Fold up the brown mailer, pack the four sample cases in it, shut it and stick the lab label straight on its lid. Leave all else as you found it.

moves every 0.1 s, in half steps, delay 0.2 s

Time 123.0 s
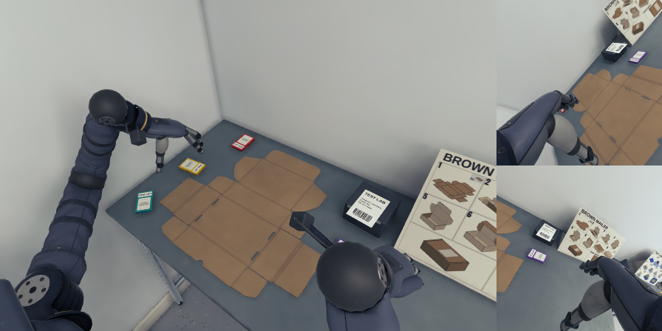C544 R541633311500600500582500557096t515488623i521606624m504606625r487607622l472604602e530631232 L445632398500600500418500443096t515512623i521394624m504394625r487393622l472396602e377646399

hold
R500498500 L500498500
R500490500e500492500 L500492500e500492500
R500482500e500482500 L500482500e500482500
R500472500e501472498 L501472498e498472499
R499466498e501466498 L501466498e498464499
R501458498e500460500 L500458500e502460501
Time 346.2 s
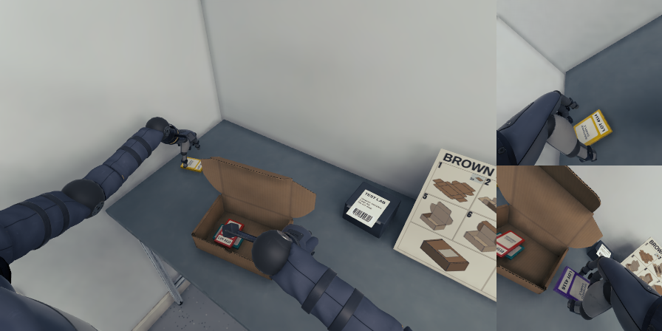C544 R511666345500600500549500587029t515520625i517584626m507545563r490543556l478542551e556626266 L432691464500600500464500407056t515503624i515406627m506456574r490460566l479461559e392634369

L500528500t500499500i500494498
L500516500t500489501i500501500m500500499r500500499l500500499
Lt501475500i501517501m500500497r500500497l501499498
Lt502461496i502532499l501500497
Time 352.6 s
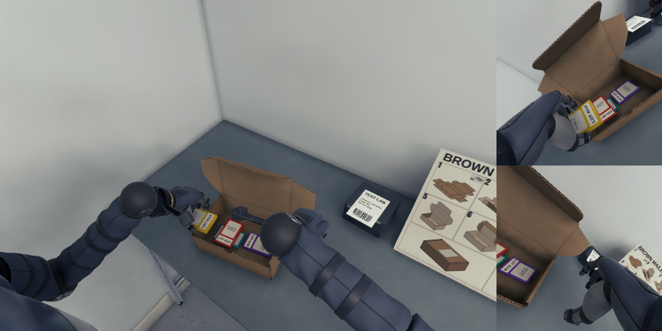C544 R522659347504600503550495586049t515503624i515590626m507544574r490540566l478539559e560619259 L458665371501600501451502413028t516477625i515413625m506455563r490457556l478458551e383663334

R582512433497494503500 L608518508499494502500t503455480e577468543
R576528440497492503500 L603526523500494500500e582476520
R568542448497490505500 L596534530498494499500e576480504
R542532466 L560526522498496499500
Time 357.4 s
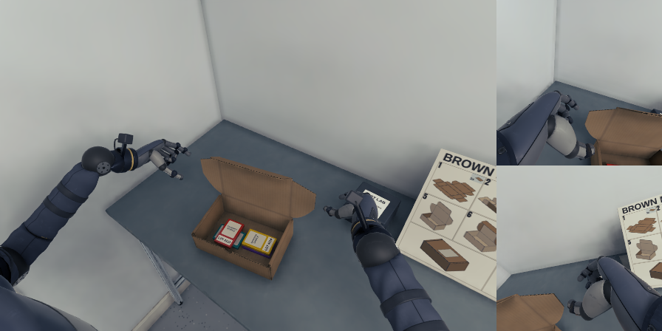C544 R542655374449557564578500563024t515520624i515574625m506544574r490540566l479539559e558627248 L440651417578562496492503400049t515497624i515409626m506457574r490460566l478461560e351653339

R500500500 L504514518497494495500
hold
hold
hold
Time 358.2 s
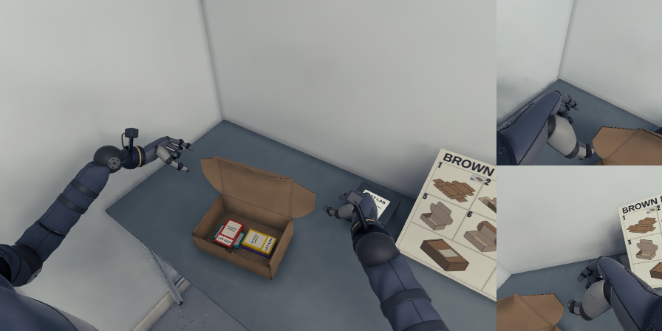C544 R540655375449557564578501563024t515520624i515574625m506544574r490540566l479539559e557628249 L443655423582557498498500400047t515496624i515411626m506457574r490460566l478461560e356655340

R450500526e481530532 L549500478t500490500i500510500
R452498525e482526530 L545500477t501493499i501509499m500500499r500500499l501500499
R457498522e482522528 L541500478t500501500i500503500m499500500r499500500l501500500
R474498512e487512517 L524498486t500501500i500501500m499500500r500500501
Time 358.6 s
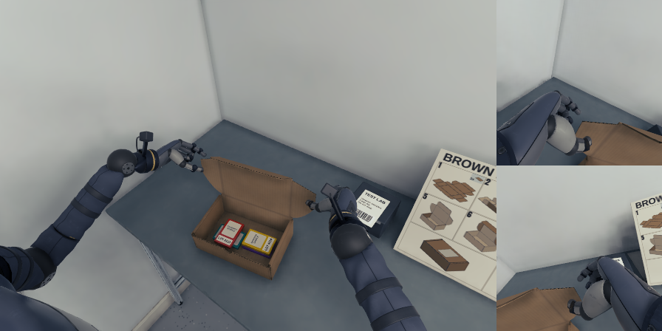C544 R529655381448557564578501563024t515520624i515574625m506544574r490540566l479539559e553634256 L454655418582558498498500400026t515482624i515426625m506457574r490460566l479461560e364658339

R491500504e495504505 Lt501487498i501514497m500500499r500500499l500500499
Lt500497500i499500500m501500500r501500500l500501500
L500500500r500499500l500501500
Rt500505500i500496500 Lt499500501i499499501m500500501r500500501l500500501
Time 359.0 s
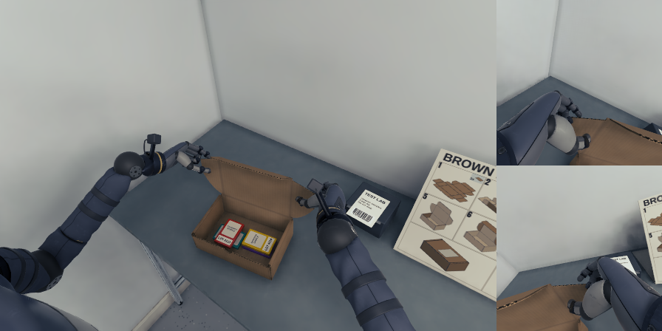C544 R526655382449557564578500563024t515520624i515574625m506544574r490540566l479539559e552635259 L457655417582557498498500400015t516475623i516434624m506457573r490460565l479461559e366659338

hold
Rt500505500i500496500 Lt500495500i500505500
Rt500504500i500496500 Lt500494500i500504500
Rt500504500i500496500 Lt500495500i500504500
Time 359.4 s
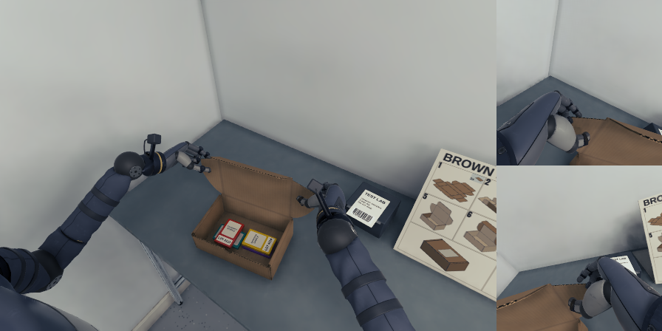C544 R526655382448557564578500563018t515524624i515571625m506544574r490540566l479539559e552635258 L457655417582557498498500400016t515476624i515432625m506457574r490460566l479461560e366659338

Rt500504500i500496500 Lt500495500i500505500
Rt500504500i500495500 Lt500496500i500505500
Rt500504500 Lt500496500i500505500
Rt500504500i500495500 Lt500496500i501505500
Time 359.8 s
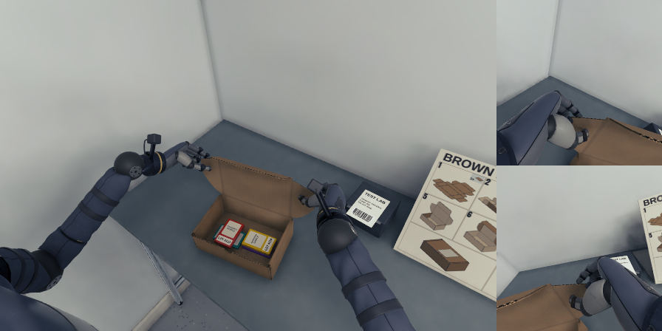C544 R526655382449557564578500563011t516529624i516566625m506544574r490540566l479539559e552635258 L457655417582557498498500400007t515469624i515437625m506457574r490460566l479461560e366659338

Rt499504500i500495500 Lt500496500i501505500
Rt499504500i500495500 Lt500495500i501505500
Rt499504500i500495500 Lt500495500i500505500
Rt500504500i500495500 Lt500495500i500505500
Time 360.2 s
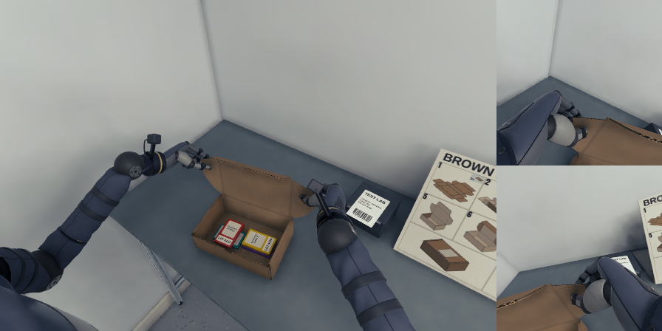C544 R526655382449557564578500563003t515534624i516560626m506544574r490540566l479539559e552635258 L457655417582557498498500400000t515464624i516443626m506457574r490460566l479461560e366659338

Rt500505500i500495500 Lt500498500i500504500
Rt500505500i501494500 Lt501486495i503515494m500500499r500500498l500500498
Rt500503500i501495500 Lt503472486i506528484m500500497r500500497l501500497
Rt502514495i503485494m500500499r500500499l500500499 Lt505462478i508534477m500500497r500500497
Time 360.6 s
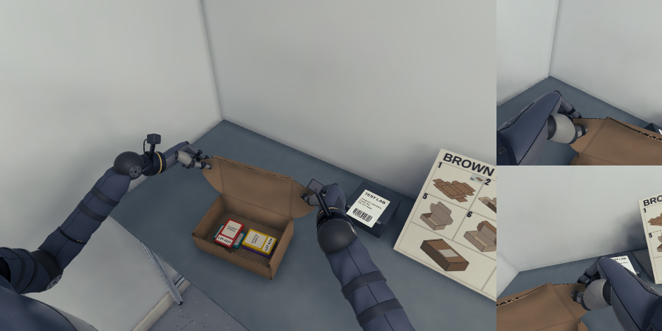C544 R526655382449557564578500563000t515538625i516555626m506544574r490540566l479539559e552635258 L457655417582557498498500400000t515463625i517447626m506457574r490460566l479461560e366659338

Rt504528486i506472485m500500497r500500497l500500497 Li507532479m500500497r500500497l501499497
Rt505538477i507466477 Lt505464480i507533479m500500497r500500497
Rt505537479i507467479m500500497r500500497l501500497 Lm500500497r500500497l500500498
R501500498501504498500m500500497r500500497 L499500498m500500497r500500497l500500498
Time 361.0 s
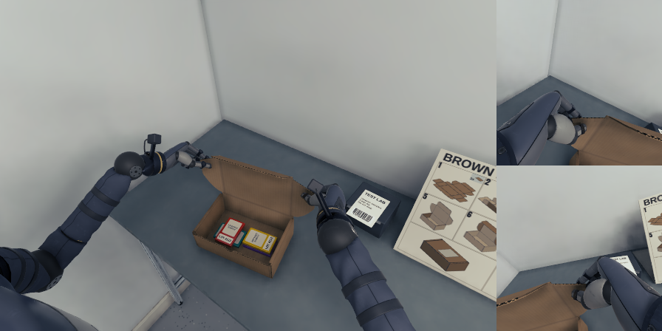C544 R525655382448557563578501563000t515540624i517551625m506544572r490540563l479539557e552635259 L457655417582557498498500400000t515460623i517448625m506456570r490460562l479460556e366659338

R493500488501516498500i507466479m500500497l501501498 L497500487500486500500
R483498479500528500500t506536480m500500497r500500497l500500498 L495498474500472500500m500500497r500499497l500499498
R477498477500534500500 L494498467500466500500
R476498481500536500500m500500497r500501497l500500498e456548511 L500498469500464500500t506466481m500500497l500499498
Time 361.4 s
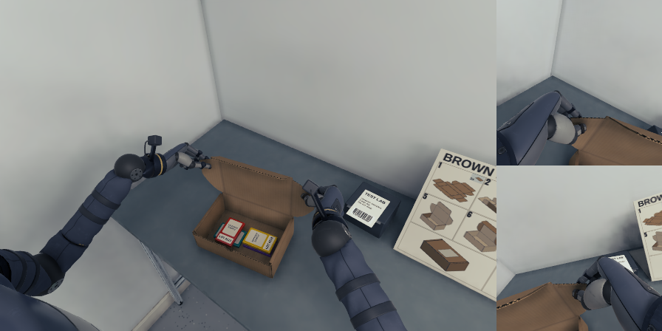C544 R524655381455558568584500554000t514541623i517552625m506544568r490540560l479540554e548640258 L457655415582557506507500400000t514459623i517448625m506456566r491460559l479460553e369662333

R473500486500536500500e453546521 L506500470500464500500t507466481m500499498r499499499e551526447
R471500492502536501500t508534481i508465478m500500497l500501498e447544529 L512500472500464500500e542518459
R466498495502536501500i508464477m501500497r499501498e441544536 L516500471500464500500e540512467
R462498496500534500500e437540543 L519498468500466500500t508468482i508535477r500499499l500499499e543510472
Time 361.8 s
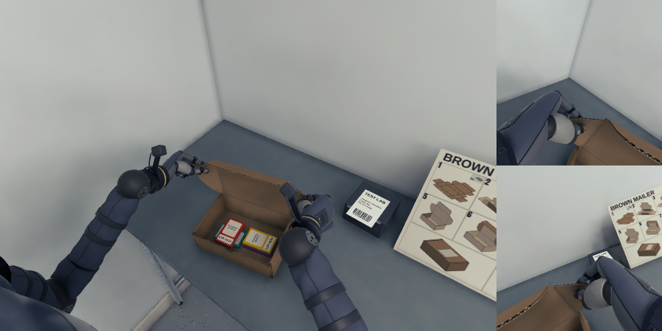C544 R521654377475558578595500530000t513543623i517553625m506544565r490541558l479540552e539649260 L456654410577558527533500406000t513458623i517447625m506455563r490459557l478459552e378667322

R456498501500534500500e433536550 L526500465500466500500e547506477
R453500506502534501500i508464477m500501499r500502499l500501499e429530556 L533500468500466500500e550504484
R448502509502530501500e430524554 L538502465501470498500e546500490
R445506504502524501500e435520541 L536506460503476497500e529500493
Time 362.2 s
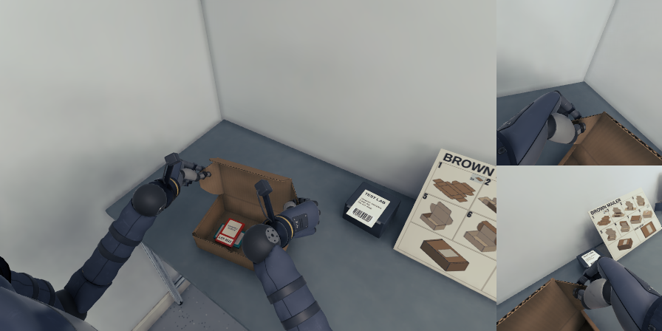C544 R516654376497557582600500504000t515542623i516553625m507544563r490542556l478541551e526657270 L459654405567558547557500418000t516458623i516447625m506455563r490458556l478458551e387669318

R449516482506514500500e457520505 L515516450503486495500e483502495
R456524463510502501500 L500524446504498493500e445502498
R468520471 L499520458502504494500e453500498
Le480500499
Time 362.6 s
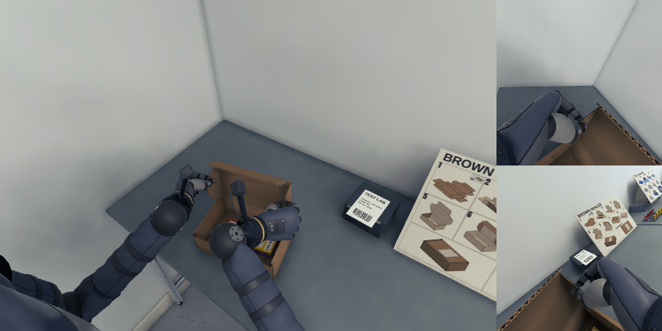C544 R508656373509553584599499490000t517542624i516554626m507545562r490543556l478542550e517661271 L460656397561554558568501427000t517458623i516446625m506455563r490458556l478458551e385669317

hold
hold
R488508507 Lt503468482m500500499r500499500
Rt503534481
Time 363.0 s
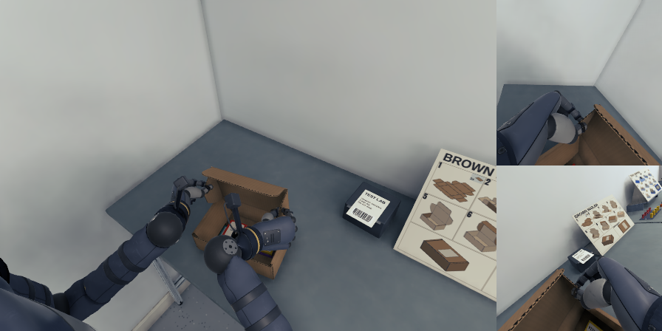C544 R507657371509552585599499490000t517541624i516554626m507545562r490543556l478542550e517661269 L459657395562553559568501427000t517458623i516446625m506455563r490458556l478458551e382669316

hold
hold
R480522490503494503500 L508524479502506494500e470502494
R471538476510494503500 L499540465505506491500e450502478
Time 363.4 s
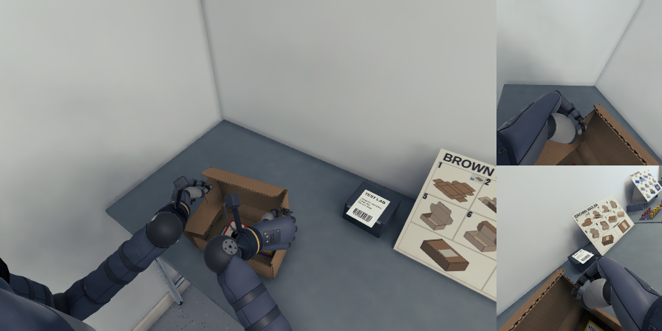C544 R507657371509552585599499490000t517541624i516554626m507545562r490543556l478542550e517661269 L459657395562553559568501427000t517458623i516446625m506455562r490457556l478458551e383669316

R471550468510494503500 L492550459505508491500
R477554469508494502500 L489554464502508494500
R483564471503494503500 L485566469499506496500t501467481i508536478
R487572472499494502500 L484574475497504497500
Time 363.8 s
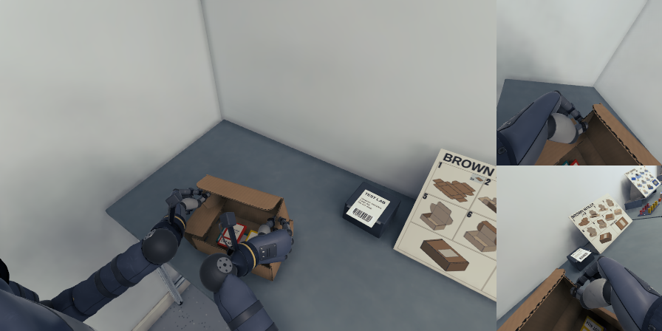C544 R504661365509544589599499490000t523542623i517554626m507545562r490543556l478542550e516663261 L456661389565544561568502426000t524458623i516446625m506455562r490457556l478458551e373669311

R491564481t494533481 L488566482
L494548492
hold
hold
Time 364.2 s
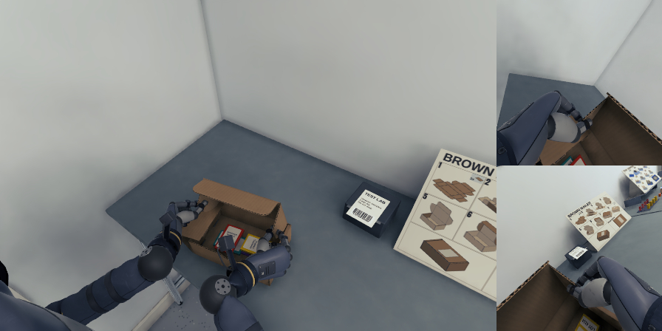C544 R504666361509541591600499491000t529542623i517553625m507545562r490543556l478542550e516664255 L454666386566542562568502426000t531458622i517448625m506455562r490457556l478458551e369669307

R495524503t496518492i503480491 L499524502t496483493i504519491
R497514505t499500500i500499500e505498503 L501514504t500501500i500501500
R498504508t500499500i500501500e506496508 L500504506t500501500i500499500
R500492508t499498500i499502500e506496508 L502492507t499502500i500497500
R503476503t499497500i499503499e507494506 L498478506t499502500i500496500e494496515
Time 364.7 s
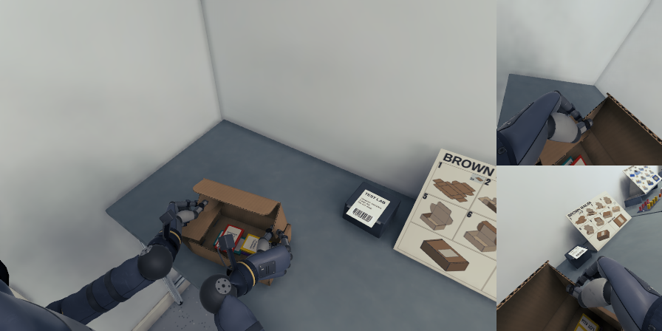C544 R503667361508543590600499492000t531541623i517554626m507545562r490543556l478542550e517664256 L454667386566544561567501426000t533460623i516447625m506455562r490457556l478458551e369669307

R505472491t495492500i499507499m500500502r500499502l500499501 L487470501t495509501i499491500m500500502r500501502l500501501
R491474471498498499500t491485501i499515499m500497504r500496504l501498505 L467464491t490518502i499481500m500501507r500500504l501503503
R474476458497492497500t490487501i499515499m500500505r500499505l500499504 L450456487t488516502i499480499m500501505r500501504l500501504
R471486468489482493500t491492501i499512499m500498506r500499503l501498504 L439440490t490511501i499484498m500501507r500503504l500501503e453486504
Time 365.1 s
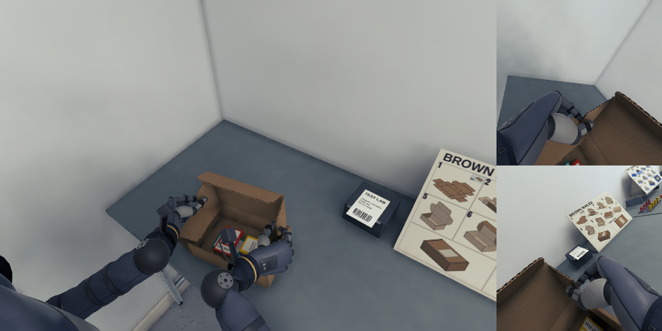C544 R504662360507544589600500492003t527535623i516561625m507545563r490542557l478541551e518663255 L452662387567544560567500425004t529466623i516438625m506455564r490458557l478459551e367668309

R479496486484474490500t494497500m499500506r500501504l501499504 L441428497t493505500i499497500m500500506r500502504l501501505e460486516
R485504502480470489500i499501500m499500506r500501504l501499504 L465452501i500503501r500501505
R490506508481468487500t498499500i500498500r500501503e544476506 Li500505501l501500504
R491508510481468487500i500496500r500500502e545474510 L501500502t499500500m500500501
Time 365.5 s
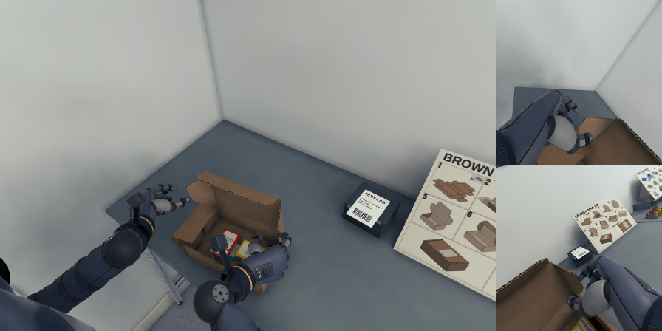C544 R499660355497552585600494507021t517524624i515577624m506543571r490541562l479539557e523661252 L440649385567544559566500425026t517480625i514421625m506457573r490460563l479461557e359666310

R492508508481468487500i500495500l500500501e541474511 Lt499500500i500502500l500500501
R489506510480468489500i500494500r500499501e536474512
R489508511478468488500i501494500r500499501e534472513 L498500499
R489508511479470486500i501494501e533472517
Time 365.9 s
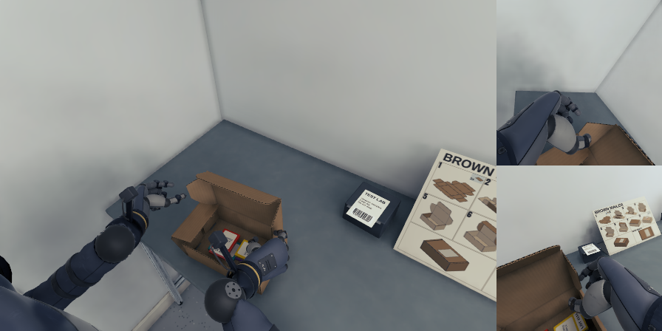C544 R496662356484564575594487531021t515523624i514575625m506543574r490541565l479539559e532656255 L440648385567544559566500425024t516480624i515426625m506457574r490460566l479461560e359666311

R491508510481470487500
R489508510480468489500i500496500
R489506511480468489500
R489506511481468487500i500497500
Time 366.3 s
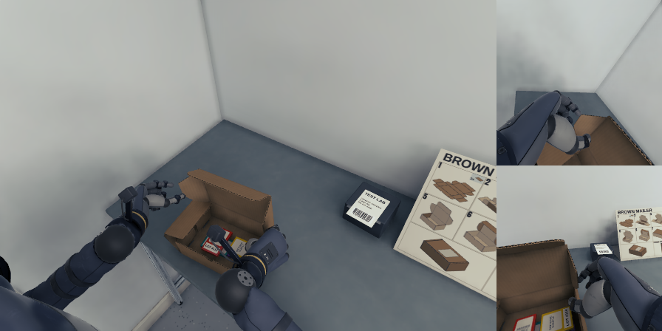C544 R494664358476576560583485553018t515523624i515570626m506543574r490540566l479539560e538650258 L440648385567544560566500425024t515480624i515426625m506457574r490460566l479461560e359666310

R489508511481468487500i500498500
R489508511480470489500i500499500
R489508511478470488500
R487506511479468486500e518468540
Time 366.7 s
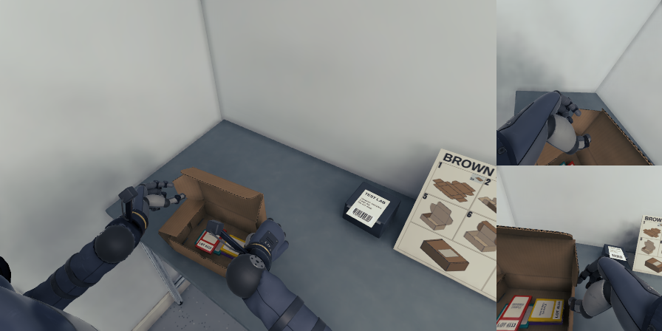C544 R491666360471586542567487573017t515523624i515568626m506543574r490540566l479539560e543644264 L440648385567544560566500425024t515480624i515426625m506457574r490460566l479461560e359666310

R487508511481468487500i499500500e516468540
R487508511480468489500i500501500
R487508511480470489500i500501500
R487508511481470487500
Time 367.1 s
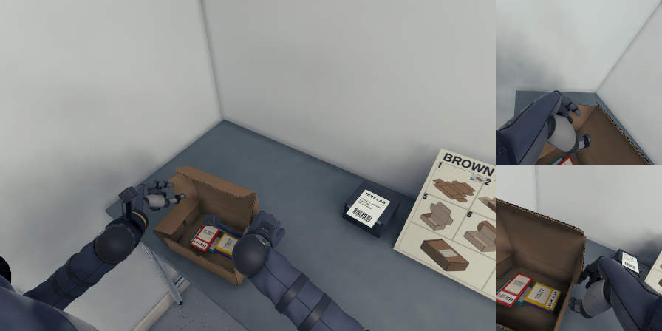C544 R489668361473594522548493588017t515524624i515568625m506543574r490540566l479539560e546638272 L440648385567544560566500425024t515480624i515426625m506457574r490460566l479461560e359666311

R484508512481468487500
R484508512481468487500i500501500
R485508510480468489500
R487508511478470488500i499501500
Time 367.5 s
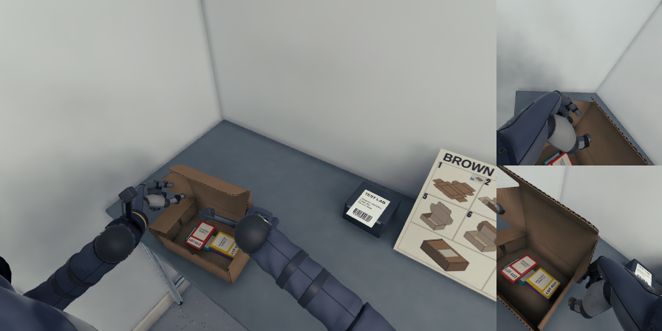C544 R486669363479598502526503597018t515524624i515569625m506544574r490540566l479539560e546633281 L440648385567544560566500425024t515480624i515426625m506457574r490460566l479461560e359666311

R485510510479470486500
R484510512481468487500
R485510510481468487500
R485508510481470487500i501500500
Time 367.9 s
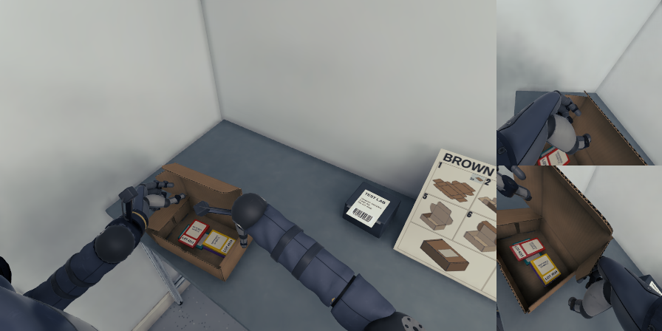C544 R483672364490598484505517598018t515524624i515570625m506544574r490540566l479539560e543629291 L440648385567544560566500425024t515480624i515426625m506457574r490460566l479461560e359666311

R485508509483472487500
R490506506489482493500
hold
R500500500i499500500
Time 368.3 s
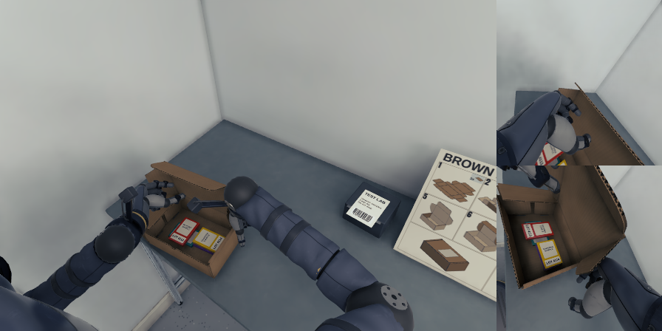C544 R481673366504595470486530594018t515524624i516570625m506544574r490540566l479539560e538626299 L440648385567544560566500425024t515480624i515426625m506457574r490460566l479461560e359666311

R500500500500500500500
hold
hold
hold
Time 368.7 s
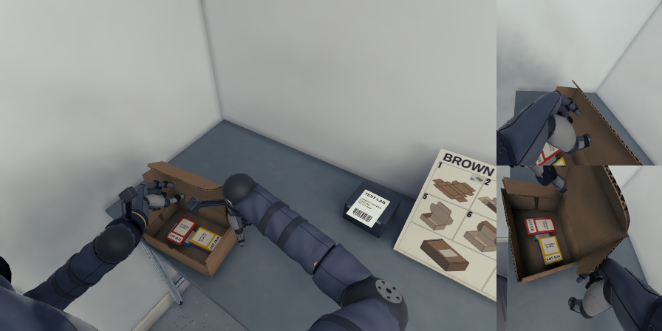C544 R481674366504595470485531594018t515524624i515570625m506544574r490540566l479539560e538626299 L440648385567544560566500425024t515480624i515426625m506457574r490460566l479461560e359666311

L498500501
hold
hold
hold
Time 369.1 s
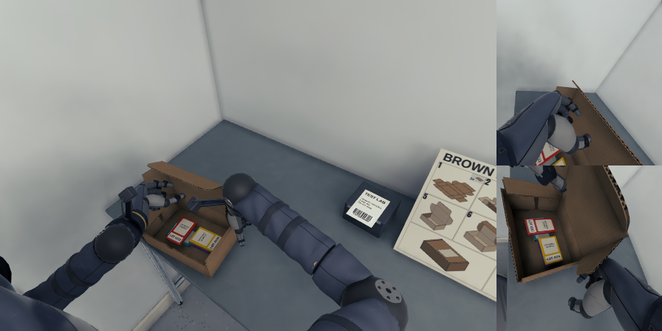C544 R481673366504595470485531594018t515524624i515570625m506544574r490540566l479539560e538626299 L440648385567544560566500425024t515480624i515426625m506457574r490460566l479461560e359666311

R518500488t500492500i500508500
R535498476e530490473
R543496462
R536494452501498498500
R515492444507490498500
